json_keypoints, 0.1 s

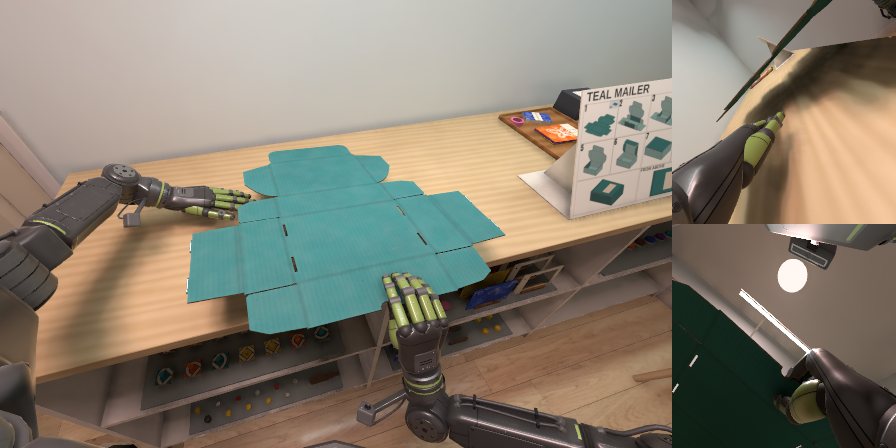R 374 -15 976, 85 44 28, -28 -7 96, 0, tips 15 39 124, 20 51 126, 4 50 126, -12 49 122, -28 49 110. L 549 414 837, 13 -22 -97, -49 83 -25, 28, tips 56 -104 75, 26 -141 101, 5 -153 103, -18 -145 97, -40 -121 88. Base. Head 12 46. Camera 102 18 1381, 68 14 -72, 20 -98 0
{"right": {"points": [271.7, -68.3, 942.3, 376.8, -14.7, 966.5, 371.2, -16.1, 985.6], "thumb": [15.2, 38.6, 123.7], "index": [20.2, 51.0, 125.8], "middle": [4.4, 49.5, 125.6], "ring": [-12.0, 48.7, 121.5], "little": [-28.1, 49.0, 109.6]}, "left": {"points": [534.2, 440.0, 953.4, 537.6, 433.8, 831.2, 561.1, 393.7, 843.4], "thumb": [55.8, -103.8, 74.6], "index": [26.3, -140.6, 100.7], "middle": [4.7, -153.3, 102.7], "ring": [-17.5, -144.7, 97.4], "little": [-39.5, -120.6, 88.2]}, "base": [0.0, 0.0, 0.000], "head": [0.201, 0.801]}

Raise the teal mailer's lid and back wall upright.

{"right": {"points": [271.0, -70.3, 923.5, 374.8, -14.0, 947.2, 369.1, -15.5, 966.9], "thumb": [16.3, 69.6, 107.9], "index": [19.2, 30.0, 115.7], "middle": [4.8, 41.6, 121.4], "ring": [-12.1, 46.6, 120.1], "little": [-27.5, 47.9, 109.2]}, "left": {"points": [542.7, 426.3, 945.7, 545.9, 420.0, 823.5, 569.2, 379.5, 835.8], "thumb": [55.7, -103.6, 75.5], "index": [26.9, -144.0, 96.3], "middle": [4.8, -153.8, 102.3], "ring": [-18.0, -145.6, 96.9], "little": [-40.1, -122.7, 85.3]}, "base": [0.1, -0.1, 0.000], "head": [0.200, 0.800]}
